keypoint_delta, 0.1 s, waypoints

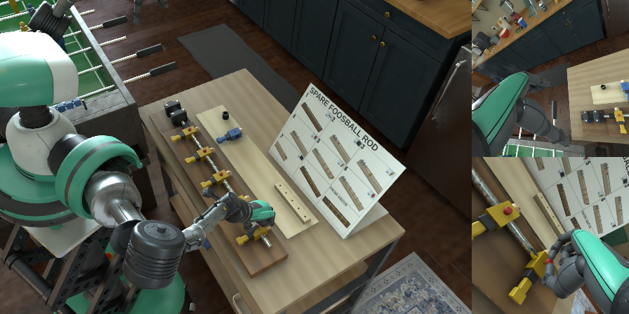R 69 1041 596, 17 97 -17, 71 0 70, 0, tips 18 35 105, 20 57 108, 6 43 66, -9 40 59, -21 39 53. L -253 621 1084, 0 100 0, -60 0 -80, 96, tips 15 12 123, 21 -106 124, 4 -106 125, -13 -107 122, -28 -104 102. Base. Camera 1890, 0 77 64, 100 0 0

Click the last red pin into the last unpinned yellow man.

R513499494472504506478506513t501506497i501491495m500500498r500500499l500501499 L501500500498500501498500501 B500500500
